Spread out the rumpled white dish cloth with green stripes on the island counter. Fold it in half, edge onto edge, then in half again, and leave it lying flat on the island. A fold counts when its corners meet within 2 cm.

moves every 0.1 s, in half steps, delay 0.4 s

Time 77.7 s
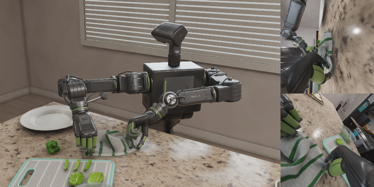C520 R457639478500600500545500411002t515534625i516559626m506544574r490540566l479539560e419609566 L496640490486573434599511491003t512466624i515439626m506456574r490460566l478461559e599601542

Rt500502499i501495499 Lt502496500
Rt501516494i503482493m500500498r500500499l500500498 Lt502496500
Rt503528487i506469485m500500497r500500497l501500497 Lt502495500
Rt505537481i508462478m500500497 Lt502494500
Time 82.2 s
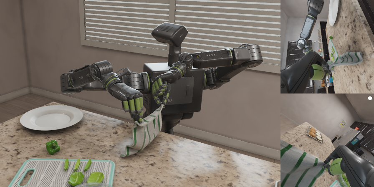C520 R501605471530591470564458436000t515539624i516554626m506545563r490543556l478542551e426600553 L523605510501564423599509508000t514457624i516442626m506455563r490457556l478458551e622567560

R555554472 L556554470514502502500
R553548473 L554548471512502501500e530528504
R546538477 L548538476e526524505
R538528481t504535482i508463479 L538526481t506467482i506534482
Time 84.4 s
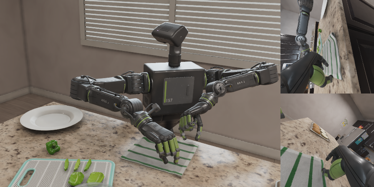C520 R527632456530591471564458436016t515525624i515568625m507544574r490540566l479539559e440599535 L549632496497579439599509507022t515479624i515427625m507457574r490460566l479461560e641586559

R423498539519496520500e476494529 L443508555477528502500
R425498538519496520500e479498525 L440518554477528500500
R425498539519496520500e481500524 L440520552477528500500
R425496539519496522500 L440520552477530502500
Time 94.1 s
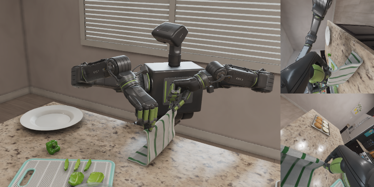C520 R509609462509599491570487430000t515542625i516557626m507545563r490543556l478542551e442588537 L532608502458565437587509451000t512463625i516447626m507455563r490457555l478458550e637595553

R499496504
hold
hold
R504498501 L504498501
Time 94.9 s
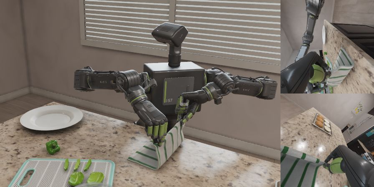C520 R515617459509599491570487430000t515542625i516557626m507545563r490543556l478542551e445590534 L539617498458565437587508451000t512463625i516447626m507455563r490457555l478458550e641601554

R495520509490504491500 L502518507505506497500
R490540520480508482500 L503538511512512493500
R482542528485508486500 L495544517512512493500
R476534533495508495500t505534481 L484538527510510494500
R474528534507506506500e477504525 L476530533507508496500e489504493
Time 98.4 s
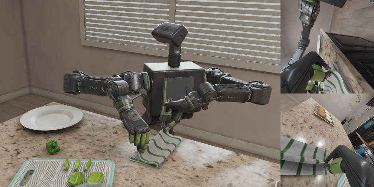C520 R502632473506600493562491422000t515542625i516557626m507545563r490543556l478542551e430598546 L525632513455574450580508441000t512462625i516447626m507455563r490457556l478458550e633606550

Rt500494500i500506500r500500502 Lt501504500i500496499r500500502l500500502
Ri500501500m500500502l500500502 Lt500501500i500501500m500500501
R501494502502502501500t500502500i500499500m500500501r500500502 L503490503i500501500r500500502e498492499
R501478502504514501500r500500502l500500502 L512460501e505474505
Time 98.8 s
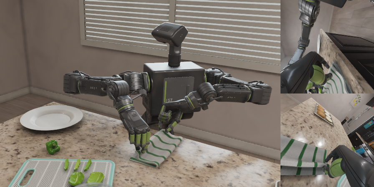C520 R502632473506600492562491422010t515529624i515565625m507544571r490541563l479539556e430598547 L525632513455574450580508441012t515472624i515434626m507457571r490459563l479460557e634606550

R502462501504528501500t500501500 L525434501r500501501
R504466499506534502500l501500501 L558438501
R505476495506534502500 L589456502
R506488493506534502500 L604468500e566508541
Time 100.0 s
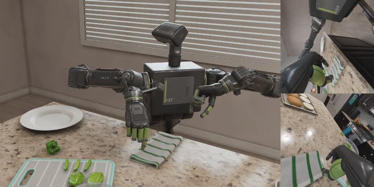C520 R503625471503600501517501401017t515524624i515570625m506544574r490541566l479539559e438589541 L560614511455574450580508441018t515476624i515430625m507457574r490460566l478461559e654603564

R504498495506534502500 L518494501500500500500e503496505
R502498494506534502500 L499498502e499500498
R504496495506534502500
R506498493506532502500
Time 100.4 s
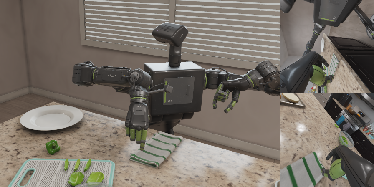C520 R504625469504600506492506401017t515524624i515570625m506544574r490541566l479539559e443585537 L582607511455574450580509441018t515476624i515430625m507457574r490460566l478461559e661603572

R504500495506530502500
R502498499504520501500
hold
hold
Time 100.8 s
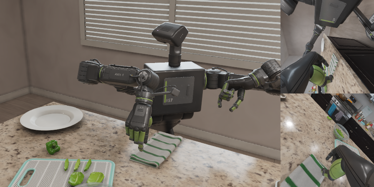C520 R505625467505599509466511407017t515524624i515570625m506544574r490541566l479539559e450581533 L585607510455574450580509441018t515476624i515430625m507457574r490460566l478461559e662603573

hold
hold
R504524501501500498500
R508548502501502498500
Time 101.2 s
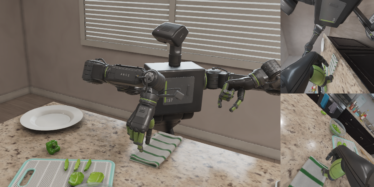C520 R505626466506599512452513413017t515524624i515570625m506544574r490541566l479539559e454580531 L585607510455574450580509441018t515476624i515430625m507457574r490460566l478461559e662603573

R507548504
R503538503e501508496
R501534502500500500500
R501528502
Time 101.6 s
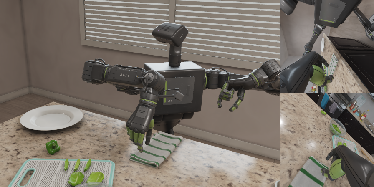C520 R506628466507599512452514413017t515524624i515570625m506544574r490541566l479539559e454581531 L585607511455574450580509441018t515476624i515430625m507457574r490460566l478461559e662603573

R501516502
R501506502
Rt500505499i500496499m500500499r500500499l500500499
Rt501511498i501490498m500500497r500500497l500500498
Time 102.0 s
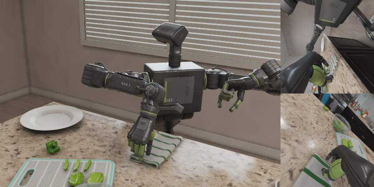C520 R506638467507599512452514414017t515524624i515570625m506544574r490541566l479539559e454584530 L585607510455574450580509441018t515476624i515430625m507457574r490460566l478461559e662603573

Rt502521494i503480494l500500497
Rt504530488i505471488m500500497r500500497
R499500504t503526489i504476490m500500497r500500497l501501498
Rt503523490m500500497r500500497l501501498
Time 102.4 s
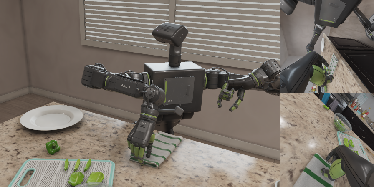C520 R506639466507599512452514414016t515525624i515569625m506544574r490541566l479539559e454585529 L585607511455574450580508441018t515476624i515430625m507457574r490460566l478461559e662603573

Rt503524489i504479490m500500497r500500497l501501498
Rt503525489i504477489m500500497r500500497l500500498
Rt503526488m500500497l500500498
R499500502t503526488i504475488m500500497r500501497l500500498
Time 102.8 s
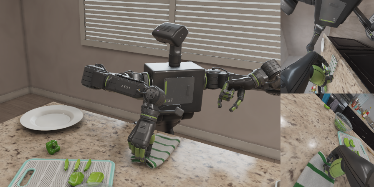C520 R507640467507599512452514414000t516538621i517556622m506544570r490540562l479540556e454585529 L585607511455574450580509441018t515476624i515430625m507457574r490460566l478461559e662603573

R501494504t503527487i504474487l500501498
R505468512493500504500m500501498
R512440524485500508500t503528486i505473486r499501499
R523430544480500511500m500501499
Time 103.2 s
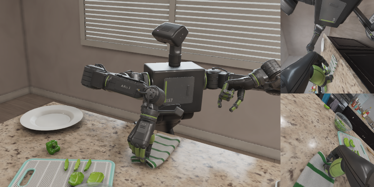C520 R507640467507599512452514414000t516539622i518556623m506544566r490540559l479540553e454585529 L585607511455574450580509441018t515476624i515430625m507457574r490460566l478461559e662603573

R533436561480500511500t504529486r499501499
R540446573480500511500r500501499e517458513
R544460581483500510500i506473485e526456511
R548476584483500510500t504529486i506472485e534460505
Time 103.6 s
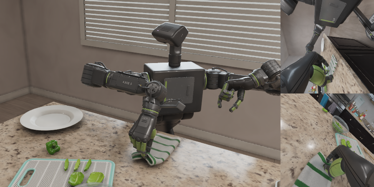C520 R508634469504600507451508413000t516539622i516555623m506545563r490542557l479541551e454582530 L585607510455574450580509441018t515476624i515430625m507457574r490460566l478461559e662603573

R548488582483500510500e546454506
R541504576483500510500t504529486e556450507
R536520566482500512500e564450509
R527536547480500511500t504529485i506471484e569460505
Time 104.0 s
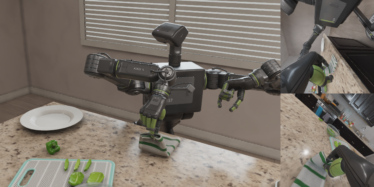C520 R516622483496600492451491413000t515539622i516556624m506545563r490542556l478541551e457574533 L585607511455574450580509441018t515476624i515430625m507457574r490460566l478461559e662603573

R517542530483500508500i506470484e562482494
R506526514491500504500
R500510506t504529485
R498500501500500500500
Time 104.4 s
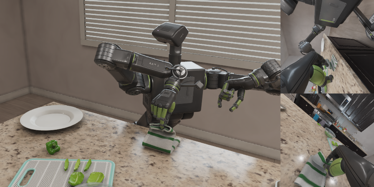C520 R525623499488597478453475416000t515540623i516556624m506545563r490543556l478541551e469563535 L585607511455574450580509441018t515476624i515430625m507457574r490460566l478461559e662603573

Rt504530485
hold
R499498502
R497500503i506469483
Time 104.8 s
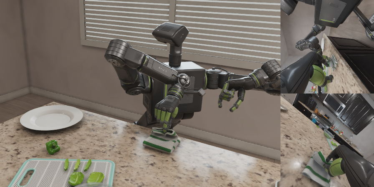C520 R527629502484594470454466418000t515540623i516556624m506545563r490543556l478541551e478561534 L585607510455574450580509441018t515476624i515430625m507457574r490460566l478461559e662603573

R493502504
R493500504t503521490i504477489m500500502r500500501l500500501
Rt501502498i501496497m500499507r500499504l501498503
Rt500487501i499510500m500499506r500498508l501497506
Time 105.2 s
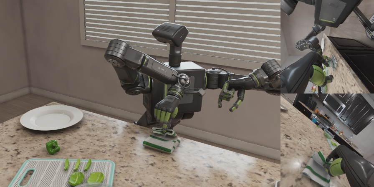C520 R527629502484594470454466418000t515540623i516556625m506545563r490543556l478541551e477561534 L585607511455574450580509441018t515476624i515430625m507457574r490460566l478461559e662603573

Rt499484502i498513501m500499508r500499505l501498506
Rt500484502i498514502l500500504
Rt500494501i499506501r500500502l500500503
Ri500501500m500500502
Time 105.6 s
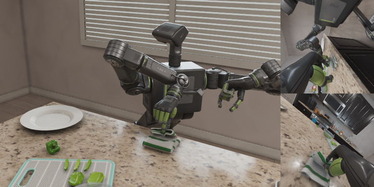C520 R526630503484594470454466418000t515538623i517557624m506544567r490542559l479540553e477561534 L585607511455574450580509441018t515476624i515430625m507457574r490460566l478461559e662603573

Rr500500502l500500501
Rt500501500i500499500r500500502
hold
hold
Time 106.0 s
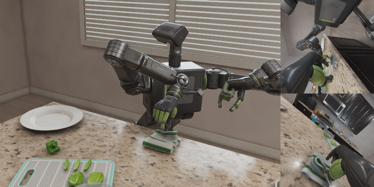C520 R526630503484594470454466418019t515523625i515571626m506543573r490541564l479539559e477561534 L585607511455574450580509441018t515476624i515430625m507457574r490460566l478461559e662603573

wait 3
R498498501
hold
hold
R505494512514500494500
R512488524527500485500
R516480525532500482500
R519474520530500483500
R535458510525500486500
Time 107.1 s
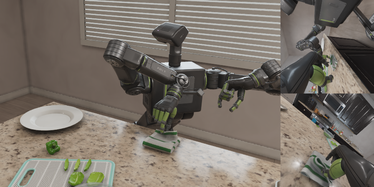C520 R526630503484595472454467417017t515524625i515570626m507543574r490541566l478539560e476561534 L585607511455574450580509441018t515476624i515430625m507457574r490460566l478461559e662603573

R545448502519500491500
R533462501512500495500
hold
hold
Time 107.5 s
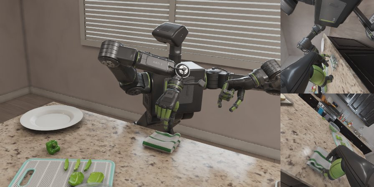C520 R531625508497600493451493413017t515524625i515570626m507543574r490541566l478539560e471562535 L585607511455574450580509441018t515476624i515430625m507457574r490460566l478461559e662603573

hold
hold
hold
R502516484t500506500i500494500
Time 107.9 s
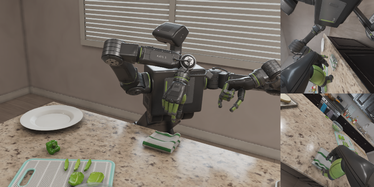C520 R537619508500600501451501413017t515524625i515570626m507543574r490541566l478539560e473561535 L585607511455574450580509441018t515476624i515430625m507457574r490460566l478461559e662603573

R505534468e510514486
R504542470t500506500i500494500
R503540480
R502536492t500508498i501491498m500500499r500500499l500500499
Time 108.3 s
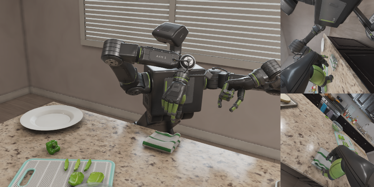C520 R537619508500600500451500413017t515524625i515570626m507543574r490541566l478539560e473561535 L585607511455574450580509441018t515476624i515430625m507457574r490460566l478461559e662603573

R501534498t499501499i500498499m500501500r500499500l501500500
R499532502t500507498i501493498m500500499r500500499l501500499
R498530501t500497501i500503501m500500501r500500501l501500500
R498518501t500503499i500497499m500500499r500500499
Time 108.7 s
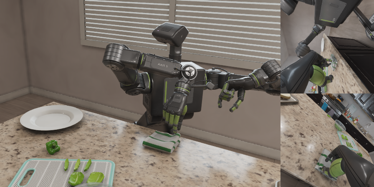C520 R538629502500600501451501413007t515531625i515562626m507543574r490541566l478539560e475564532 L585607510455574450580509441018t515476624i515430625m507457574r490460566l478461559e662603573

R499500502t501508497i501492497m500500497r500500497l500500498
R499472502t501510497i502490497
R493450504t501506498i501494498m500500497r500500497l501500497
R469456516t500503500i500498500m500500497r500500497l501501497e466480524
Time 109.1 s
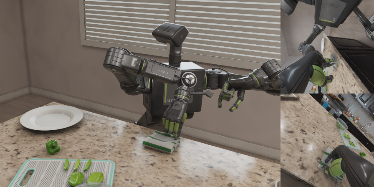C520 R538636502500600501451501413001t515535624i516558625m507543574r490540566l479539559e476567529 L585607511455574450580509441018t515476624i515430625m507457574r490460566l478461559e662603573

R446474529t499493503i498508503m500500502r500500502l500500502
R433490533m500500502r500500502l499500503
R430502535
R448516525m500500502r500500502l500500502
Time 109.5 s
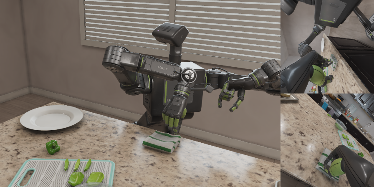C520 R536629502500600500451501413000t516540622i517552623m507544570r490540562l479539556e475566531 L585607511455574450580509441018t515476624i515430625m507457574r490460566l478461559e662603573

R476518512t500499500
R495508505r500500502
Rm499500501
hold
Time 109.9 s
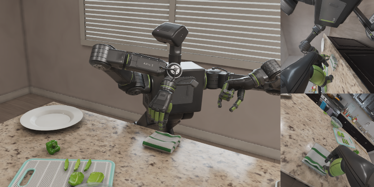C520 R523628509501600500451500413002t515534625i516559626m507544572r490540564l478539559e461566536 L585607511455574450580509441018t515476624i515430625m507457574r490460566l478461559e662603573

hold
R496508505t500499500i500502500
R496518507
R497524503
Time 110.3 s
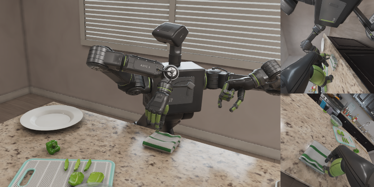C520 R521631510500600500451501413003t515533625i516560626m506543574r490540566l479539560e458567537 L585607510455574450580509441018t515476624i515430625m507457574r490460566l478461559e662603573

R499524502
R499516502
hold
hold
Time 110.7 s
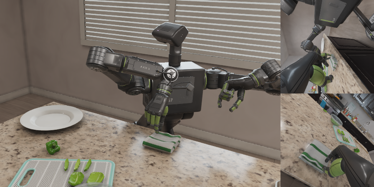C520 R520633511500600500451500413005t515533625i516561626m506544574r490540566l479539560e458568536 L585607511455574450580509441018t515476624i515430625m507457574r490460566l478461559e662603573

hold
R499464502t500488499i499512499
R497430503t500483499i499517499
R484418512t500487500i499513500
R465424523t500496500i500504500e463482544
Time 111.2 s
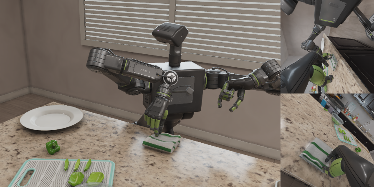C520 R520636511500600500451501413005t515533625i516561626m506544574r490540566l479539560e459570535 L585607511455574450580509441018t515476624i515430625m507457574r490460566l478461559e662603573

R440440537
R422456549i500498500
R413464553
R413466553
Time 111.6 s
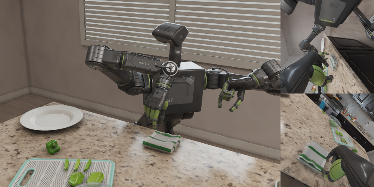C520 R519625512500600500451500413026t515518624i515576625m506544574r490540566l479539560e456567539 L585607510455574450580509441018t515476624i515430625m507457574r490460566l478461559e662603573

R422470549
R432472544e449538550
R445476535e461524551
R469486521e479512532
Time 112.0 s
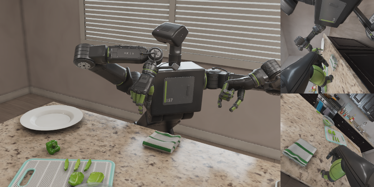C520 R504614521501600500451500413025t515519624i515575625m506543574r490540566l479539560e440570551 L585607511455574450580509441018t515476624i515430625m507457574r490460566l478461559e662603573

Re497500510
hold
hold
hold
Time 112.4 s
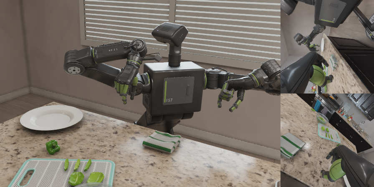C520 R488608530501600500451500413025t515519624i515575625m506543574r490540566l479539560e428579563 L584607511455574450580509441018t515476624i515430625m507457574r490460566l478461559e662603573

hold
R501498502
hold
hold
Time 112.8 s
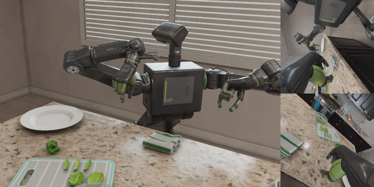C520 R487608531500600500451500413025t515519624i515575625m506543574r490540566l479539560e427579564 L585607511455574450580509441018t515476624i515430625m507457574r490460566l478461559e662603573

hold
R502498501
hold
hold
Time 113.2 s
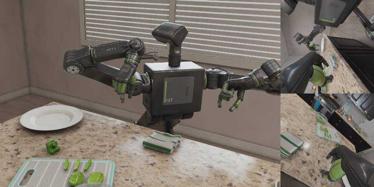C520 R487608531500600500451500413025t515519624i515575625m506543574r490540566l479539560e427579564 L585607511455574450580509441018t515476624i515430625m507457574r490460566l478461559e662603573

R501498502
hold
hold
hold
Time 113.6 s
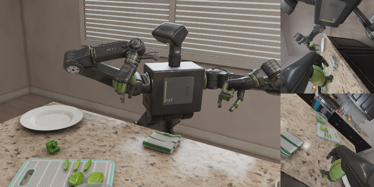C520 R487608531500600500451500413025t515519624i515575625m506543574r490540566l479539560e427579564 L585607511455574450580509441018t515476624i515430625m507457574r490460566l478461559e662603573

done
